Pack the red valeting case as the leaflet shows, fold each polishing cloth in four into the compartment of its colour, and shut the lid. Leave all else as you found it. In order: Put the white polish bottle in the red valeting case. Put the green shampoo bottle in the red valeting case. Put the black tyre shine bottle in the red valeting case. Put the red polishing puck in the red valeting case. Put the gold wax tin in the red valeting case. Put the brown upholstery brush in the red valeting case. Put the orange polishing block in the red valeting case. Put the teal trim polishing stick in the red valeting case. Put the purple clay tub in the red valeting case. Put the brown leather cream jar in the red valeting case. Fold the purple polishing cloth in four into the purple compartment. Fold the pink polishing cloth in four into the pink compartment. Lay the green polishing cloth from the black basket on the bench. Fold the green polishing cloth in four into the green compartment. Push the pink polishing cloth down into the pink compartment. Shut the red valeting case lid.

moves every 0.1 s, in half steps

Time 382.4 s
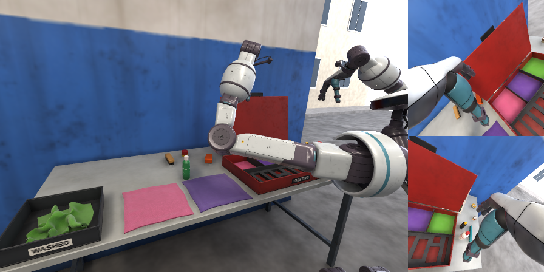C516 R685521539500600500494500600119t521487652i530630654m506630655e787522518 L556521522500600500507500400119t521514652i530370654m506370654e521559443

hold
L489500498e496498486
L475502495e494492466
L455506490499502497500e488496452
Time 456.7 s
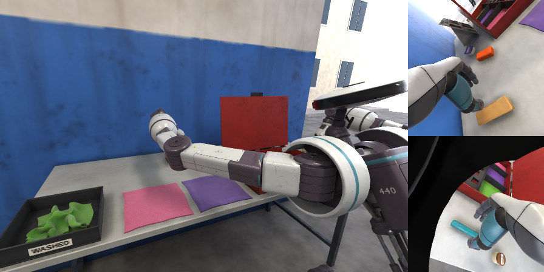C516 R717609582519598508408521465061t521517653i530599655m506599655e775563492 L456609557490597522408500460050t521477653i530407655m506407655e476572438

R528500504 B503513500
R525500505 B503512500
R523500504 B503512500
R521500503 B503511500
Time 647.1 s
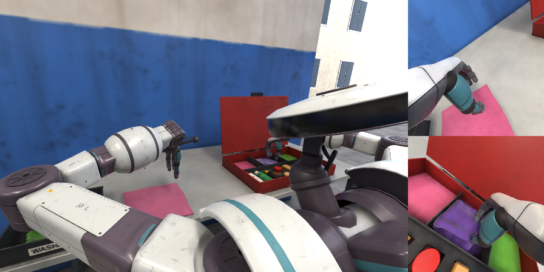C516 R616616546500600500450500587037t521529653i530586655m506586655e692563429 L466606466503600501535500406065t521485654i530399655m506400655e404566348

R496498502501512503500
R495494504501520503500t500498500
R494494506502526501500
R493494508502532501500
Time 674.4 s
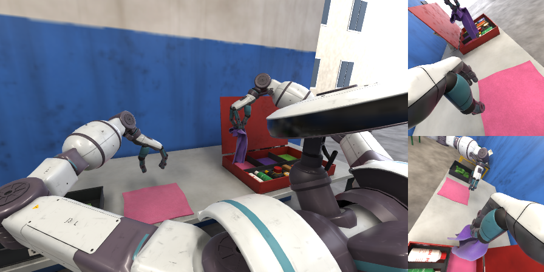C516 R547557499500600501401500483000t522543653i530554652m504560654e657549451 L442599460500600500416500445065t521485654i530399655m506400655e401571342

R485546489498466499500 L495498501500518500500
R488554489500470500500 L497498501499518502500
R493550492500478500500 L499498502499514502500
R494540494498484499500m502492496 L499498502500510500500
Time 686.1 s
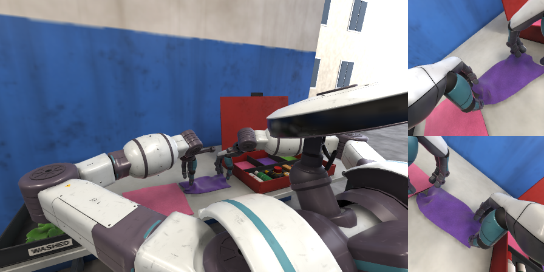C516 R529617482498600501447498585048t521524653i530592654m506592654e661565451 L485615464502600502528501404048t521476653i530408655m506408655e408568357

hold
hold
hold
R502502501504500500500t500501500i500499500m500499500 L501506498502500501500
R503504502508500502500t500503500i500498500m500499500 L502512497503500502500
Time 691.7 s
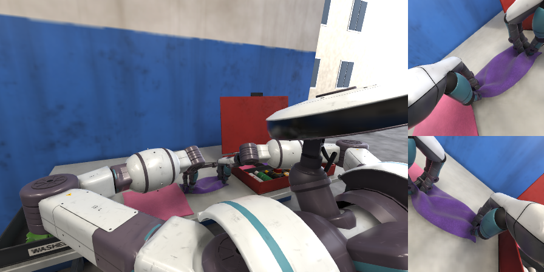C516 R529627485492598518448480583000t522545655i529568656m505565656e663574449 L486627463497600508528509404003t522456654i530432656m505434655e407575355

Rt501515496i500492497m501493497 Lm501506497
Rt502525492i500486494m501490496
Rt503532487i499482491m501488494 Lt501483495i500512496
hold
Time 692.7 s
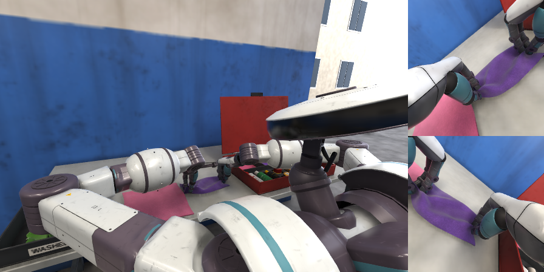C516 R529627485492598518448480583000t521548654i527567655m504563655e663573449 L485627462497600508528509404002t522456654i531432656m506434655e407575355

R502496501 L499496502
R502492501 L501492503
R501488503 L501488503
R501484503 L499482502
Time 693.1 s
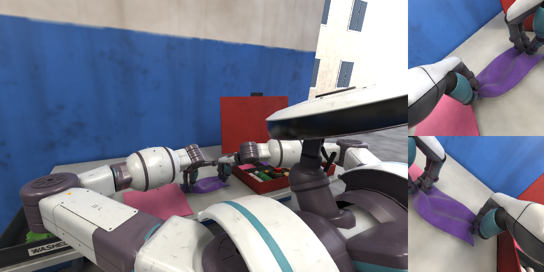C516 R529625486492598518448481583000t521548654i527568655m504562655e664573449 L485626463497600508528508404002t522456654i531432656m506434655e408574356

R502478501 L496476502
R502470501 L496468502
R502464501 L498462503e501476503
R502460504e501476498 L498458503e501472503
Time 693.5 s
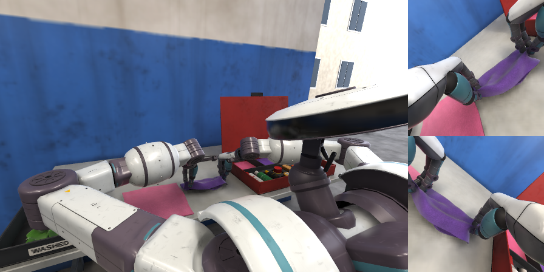C516 R529619486492598518448481583000t521548654i527568655m504562655e664571449 L485619463497600508528508404002t522456654i531432656m506434655e407571356

R502458504e503474499 L498456503e502474504
R502456504e501476498 L497454505
R503460502 L497458505
R503462502 L497462505
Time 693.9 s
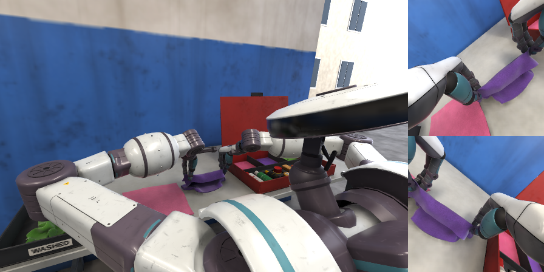C516 R530610487492598518448480583000t521548654i527568655m504562655e664566449 L484610464497600508528508404002t522456654i531432656m506434655e408565356

R504474500 L498474503
R502482501 L499482502
R499490502 L499490502
R499494502
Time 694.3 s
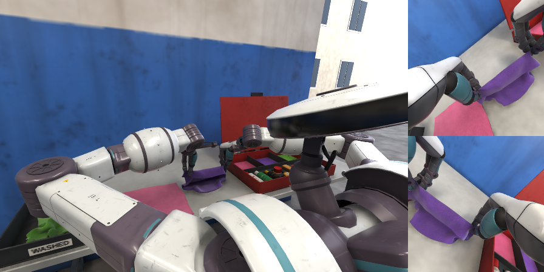C516 R530606487492598518448481583000t521548654i527568655m504562655e665564449 L484606465497600508528508404002t522456654i531432656m506434655e408564356

R500498500 L500498500
hold
hold
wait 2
R500488500498500499500 L501488503
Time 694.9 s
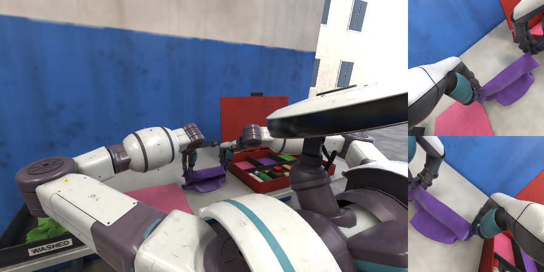C516 R530606487492598518448481583000t521548654i527568655m504562655e665564449 L484605465497600508528508404002t522456654i531432656m506434655e408563356

R501472503496500500500 L501474503
R500454504496502500500 L500456504498498499500
R499444506494502499500e489468503 L499444506497498498500
R498434508492502498500e486460504 L498434511495498497500
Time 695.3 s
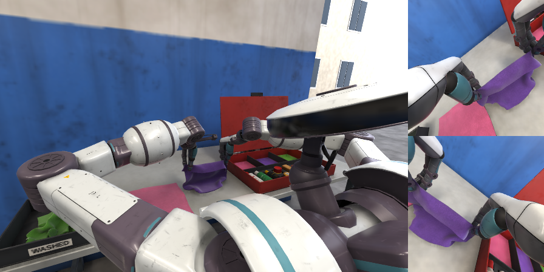C516 R530597487493599515448484584000t521548654i527568655m504562655e663560449 L484597466498600507529507405002t522456654i531432655m506434655e409560357

R499428513492504498500 L497430514495498497500
R499426518490504497500 L495426520498498496500
R497426521490502497500 L495428525497498498500e515462518
R495428529490500497500e475464507 L492430530497498498500e519460523
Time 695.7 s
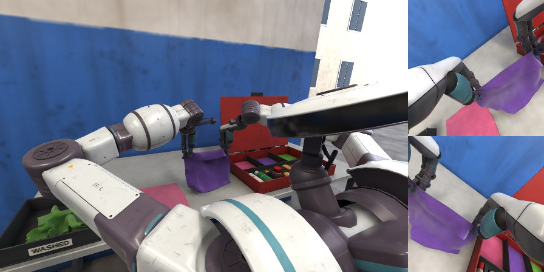C516 R530582491495600508450490586000t521548654i527568655m504562655e659553450 L483582469500600503531503405002t522456654i531433655m506434655e412552361

R491434536492500498500e470464508 L491434536e519464523
R488438546492500498500e463466509 L487438543498500499500e512480511
R485450551491500495500e480484507 L483450550e525474528
R481468561491502495500e450482515 L480470560496500500500e528482535
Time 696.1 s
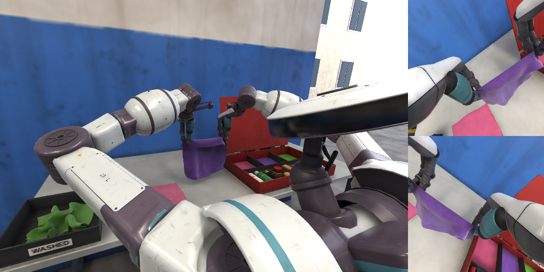C516 R528570498497600502449496586000t521548654i527568655m504562655e652547452 L481570476501600502531501405002t522456654i531433655m506434655e416546366

R477480568493502496500e445484515 L479480569496500500500e530488540
R476494567495500497500 L477494568497500498500e529498538
R479502561495500497500 L476502562497498498500e527502534
R479500553 L479500553497498498500
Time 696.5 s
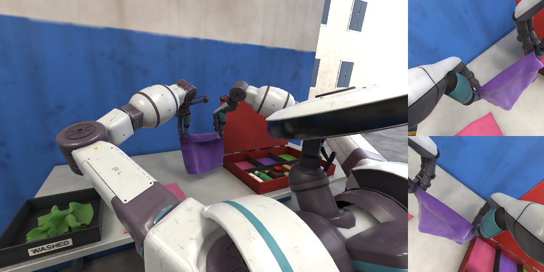C516 R523567513500600495450504586000t521548654i527568655m504562655e641544455 L476567492502600497531496405002t522456654i531433655m506434655e423545374

R482502543498500499500 L483500541498500499500
R487504531 L487502531
R492500523 L489502524500500500500
R496500511
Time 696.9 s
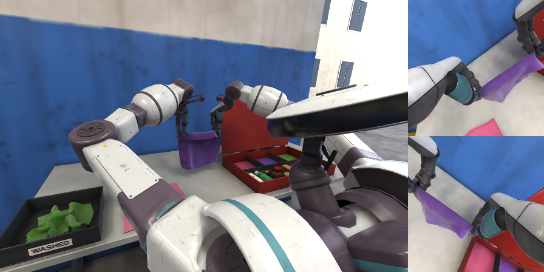C516 R520567520501600494450506586000t521548654i527568655m504562655e635544457 L473567499503600495531494405002t522456654i531433655m506434655e427545379

L501500503
hold
hold
hold
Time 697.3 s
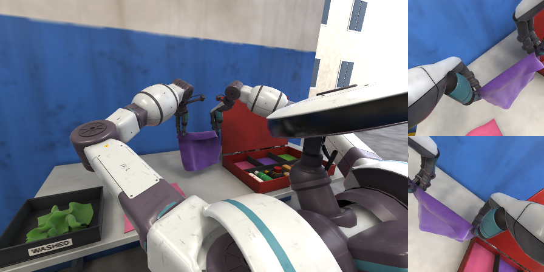C516 R520567520500600494450505586000t521548654i527568655m504562655e635544457 L473567499503600495531495405002t522456654i531433655m506434655e427545379

hold
hold
hold
R500498500
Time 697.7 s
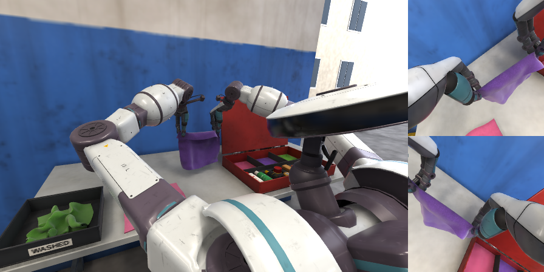C516 R520567521500600494450505586000t521548654i527568655m504562655e635544457 L473567500503600495531495405002t522456654i531433655m506434655e427545379

hold
hold
hold
hold
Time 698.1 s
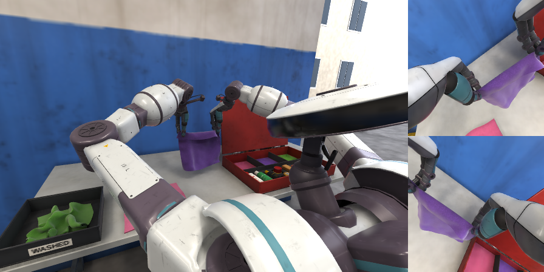C516 R520567521500600494450505586000t521548654i527568655m504562655e635544457 L473567500503600495531495405002t522456654i531433655m506434655e427545379

hold
hold
hold
hold
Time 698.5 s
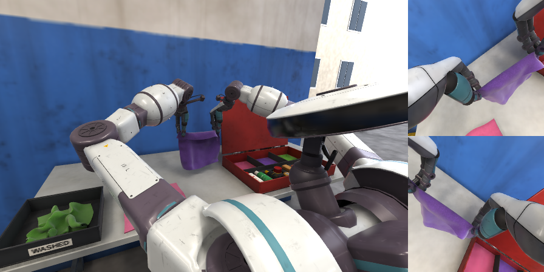C516 R520567521500600494450505586000t521548654i527568655m504562655e635544457 L473567499503600495531495405002t522456654i531433655m506434655e427545379

hold
hold
hold
hold
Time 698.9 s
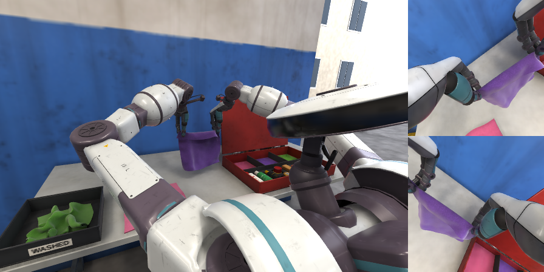C516 R520567521500600494450505586000t521548654i527568655m504562655e635544457 L473567499503600495531495405002t522456654i531433655m506434655e427545379

hold
hold
hold
hold
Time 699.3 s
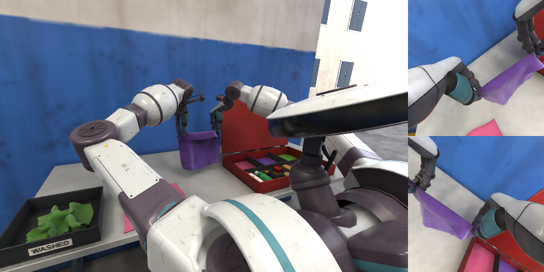C516 R520567521500600494450505586000t521548654i527568655m504562655e635544457 L473567499503600495531495405002t522456654i531433655m506434655e427545379

hold
hold
hold
hold
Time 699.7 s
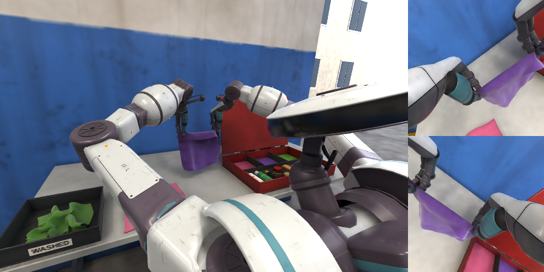C516 R520567521500600494450505586000t521548654i527568655m504562655e635544457 L473567499503600495531495405002t522456654i531433655m506434655e427545379

hold
hold
hold
hold
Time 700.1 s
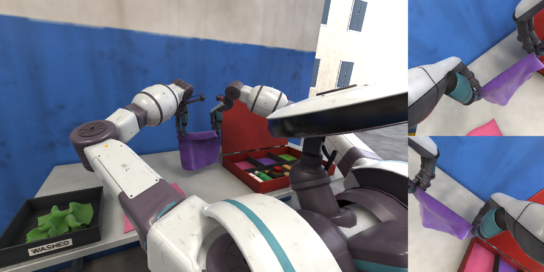C516 R520567521500600494450505586000t521548654i527568655m504562655e635544457 L473567499503600495531495405002t522456654i531433655m506434655e427545379

hold
hold
hold
hold
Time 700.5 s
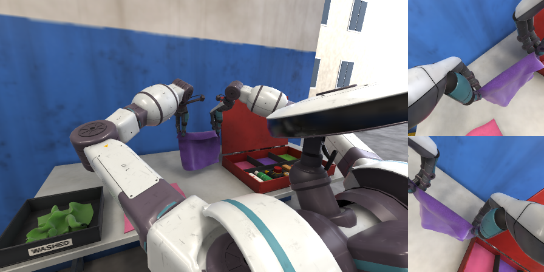C516 R520567521500600494450505586000t521548654i527568655m504562655e635544457 L473567499503600495531495405002t522456654i531433655m506434655e427545379

hold
hold
hold
hold
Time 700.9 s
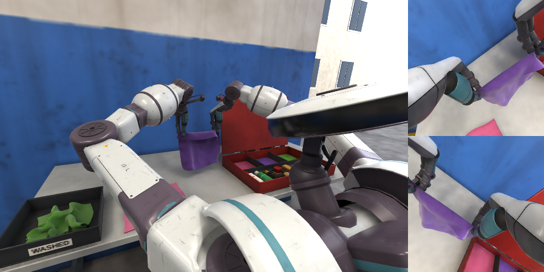C516 R520567521500600494450505586000t521548654i527568655m504562655e635544457 L473567499503600495531495405002t522456654i531433655m506434655e427545379

hold
hold
hold
hold
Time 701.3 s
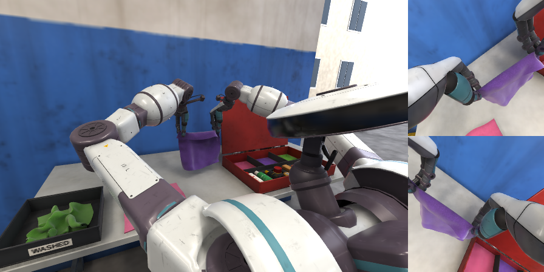C516 R520567521500600494450505586000t521548654i527568655m504562655e635544457 L473567499503600495531495405002t522456654i531433655m506434655e427545379

hold
hold
hold
hold
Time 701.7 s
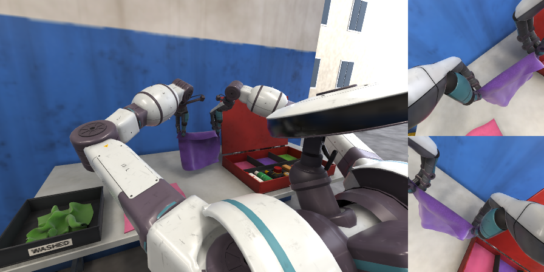C516 R520567521500600494450505586000t521548654i527568655m504562655e635544457 L473567499503600495531495405002t522456654i531433655m506434655e427545379

hold
hold
hold
hold
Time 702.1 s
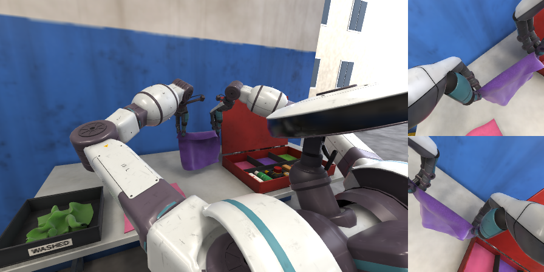C516 R520567521500600494450505586000t521548654i527568655m504562655e635544457 L473567499503600495531495405002t522456654i531433655m506434655e427545379

hold
hold
hold
R491502499 L491500499
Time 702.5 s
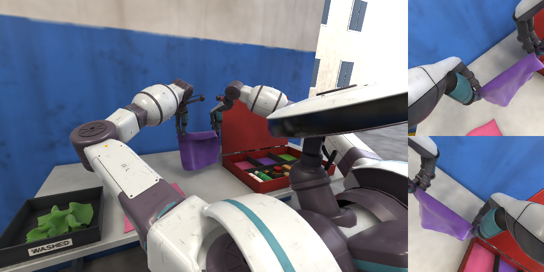C516 R520567521500600494450505586000t521548654i527568655m504562655e635544457 L473567499503600495531495405002t522456654i531433655m506434655e427545379

R484502500 L482502499
R472506500 L470504499
R465510501 L463508500e486502488
R460516502 L459514499e484504484
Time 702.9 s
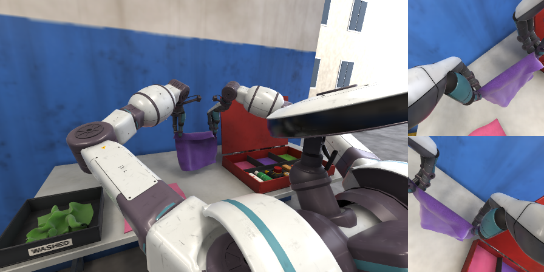C516 R515568521500600494450505586000t521548654i527568655m504562655e630545458 L468568499503600495531495405002t522456654i531433655m506434655e425546377

R458520501 L457520498e484510484
R463528500 L462528499
R470532496 L466532499
R480542498 L471540497
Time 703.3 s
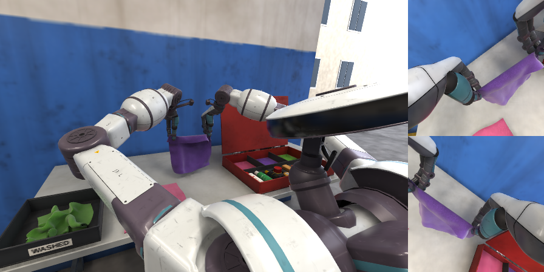C516 R507574520501600494450505586000t521548654i527568655m504562655e624547459 L459574499503600495531495405002t522456654i531433655m506434655e422549374

R484544500500500500500e494514503 L480542498
R493546500 L491546499
R504540500498500499500 L500544500e495516497
R525528501 L520530502498500499500e502506504
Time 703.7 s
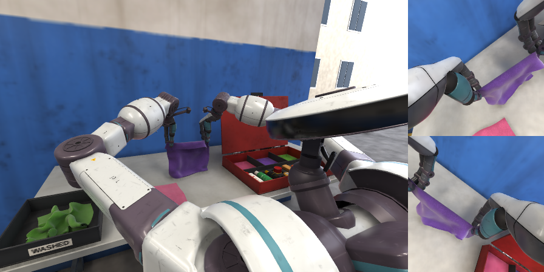C516 R505583520501600494450506586000t521548654i527568655m504562655e624550460 L457583499503600495531494405002t522456654i531433655m506434655e420554373

R540518502 L538520501
R548520500498500499500 L548518497498500499500
R545518498497500498500 L545516498498500499500
R540522491 L540522491497500498500
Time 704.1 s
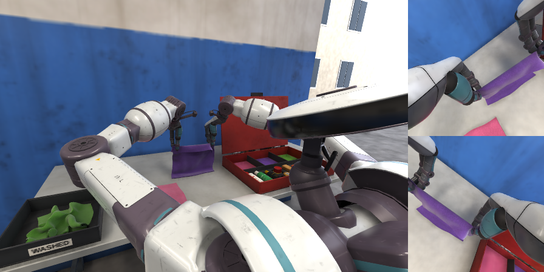C516 R514587520502600493450507586000t521548654i527568655m504562655e632553459 L466587499504600494531493405002t522456654i531433655m506434655e422555375

R535522483497500498500 L538526485497500498500
R537522480496500500500 L537526480497500498500
R536524477494500499500 L536524477495500497500e498504499
R533526475495500497500e532506493 L531524474
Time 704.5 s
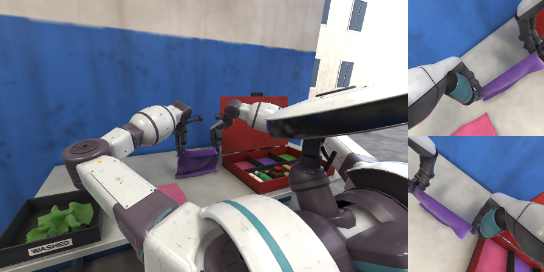C516 R522592516502599490450510586000t521548654i527568655m504562655e640556458 L474592495505599492531490405002t522456654i531433655m506434655e422557376

R528526472495500497500e530502492 L528524472495500497500
R522524469495500497500e527506493 L522526469495500497500
R522528466495500497500e525510493 L520528465494500499500
R522528466495500497500e525508493 L520528465494500499500
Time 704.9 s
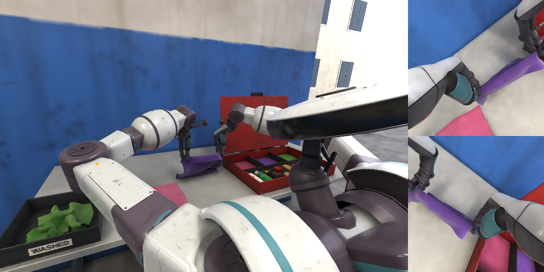C516 R526597510504599487450513586000t521548654i527568655m504562655e646558456 L478597489507599489531487406002t522456654i531433655m506434655e420559374

R520524465494500499500 L519522467495500497500
R520526465492500498500 L518526464493500496500
R518522464493500496500 L517522466495500497500
R518524464495500497500 L516526463495500497500
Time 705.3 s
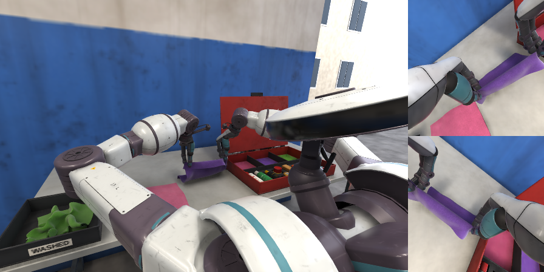C516 R531603502506598483451518585000t521548654i527568655m504562655e651560454 L483603481508599485531483406002t522456654i531433655m506434655e418562372

R516526463495500497500 L516526463494500499500
R515524465495500497500 L517522466494500499500e493504489
R514520471495500497500 L515520470495500497500
R513514477 L511516476495500497500
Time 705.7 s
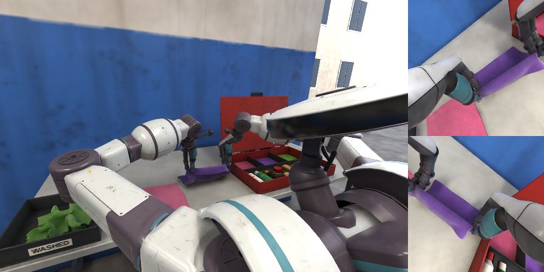C516 R535608495507598480451521585000t521548654i527568655m504562655e655561453 L487608473510598482531480407002t522456654i531433655m506434655e416563369

R507512483496500500500 L508514482
R502506492 L505506491
R501502498
hold
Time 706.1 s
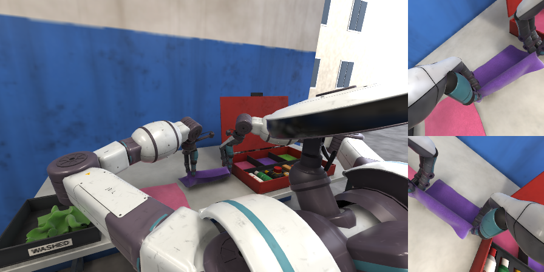C516 R536609492507597478451522584000t521548654i527568655m504562655e656562452 L488610471510598480531478407002t522456654i531433655m506434655e416564369

hold
R506502490497500498500 L504502489497500498500
R510506478495500497500 L508506477495500497500
R514508471493500496500 L512510470492500498500
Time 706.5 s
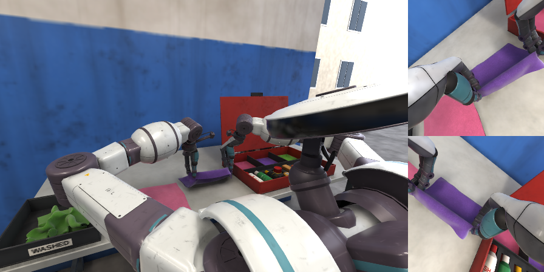C516 R537610489509597476451525584000t521548654i527568655m504562655e657562452 L489611468512597478530475408002t522456654i531433655m506434655e415565368

R517510466493500496500 L514512467490500497500
R518514464491500495500e515498495 L516514463490500497500e495502493
R516516463489500496500e512498495 L516514463491500495500e493502492
R515514462489500496500e510500494 L516514463491500495500e495504493
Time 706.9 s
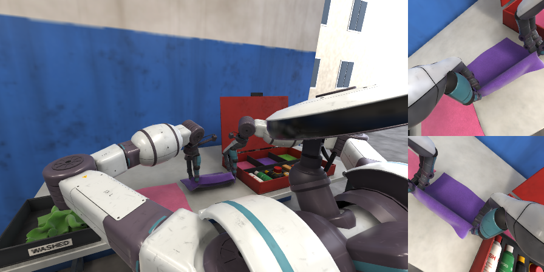C516 R541613481511595470452532582000t521548654i527567655m504562655e660562451 L493614460514595472529469410002t522456654i531433655m506434655e414566367

R516516463491500495500 L516514463489500496500
R516514463491500495500 L516512463489500496500
R517520466489500496500 L514518464489502496500
R510524478490500497500 L508524477491502495500
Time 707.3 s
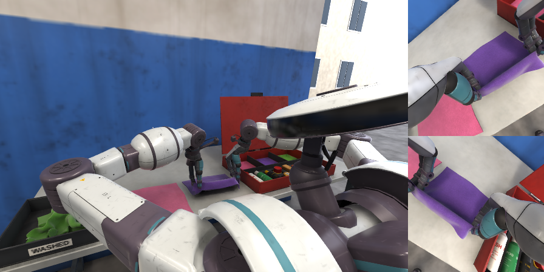C516 R544617473514592464453539580000t521548654i527567655m504562655e662564450 L496617452517592465528462412002t522456654i531433655m506434655e413568365

R501534494493500496500 L502534492491500495500
R496536507493500496500 L496536507
R493534512 L494532515
R494522515 L494522515e503504506
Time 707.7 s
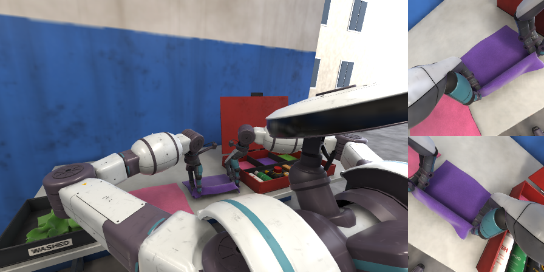C516 R543624474516590460454543578000t521548654i527567655m504562655e660567451 L495624453519591462527458413002t522456654i531433655m506434655e414572366

R496514511e496500502 L494514510
R499506506 L496506507500500500500
hold
hold
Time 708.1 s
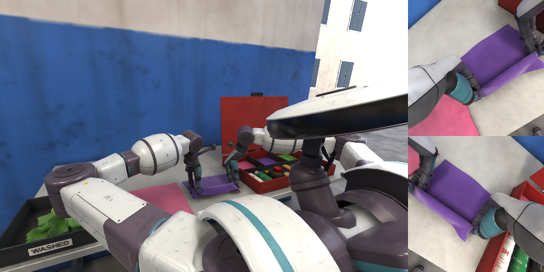C516 R543625476516590460454542578000t521548654i527567655m504562655e660567451 L495625454518591462527458413002t522456654i531433655m506434655e414572366

hold
hold
Rt503524491i502485494m502495496 L500498500t501486496i499507497m500502499
R500498500t501502497i502504499m501512500 Lt500503499i499491500m499487501
Rt501478500i502524500m500529501 L500498500t499522500i499475501m500477501
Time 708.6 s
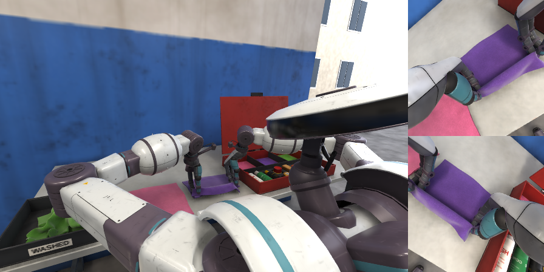C516 R543625476516590460454542578000t522549653i530570655m505567654e660567451 L495625454518591462527458413007t522456653i530429655m506428655e414572366

Rt499468500i500531501m501532501 Lt499528500i500470501m500473500
Rt500467501i500525500m501523500 Lt499527500i500479499m500481499
Ri500515499m501515499 Lt500513499i500487498m500485499
Rt500493500m500509499 Li500492498
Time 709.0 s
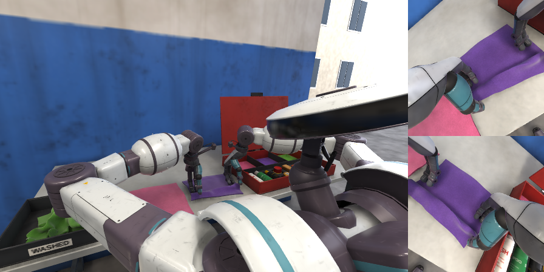C516 R543624476516590460454542578062t522515654i530599655m506597655e660567451 L495625454518591462527458413061t521485653i530403655m506403654e414572366

Ri500505499m500507499 Li500493499
Ri500503500m500505500 Li500495500m500496500
R499502502m500504500
R499500502 L499500502
R500498500 L500498500
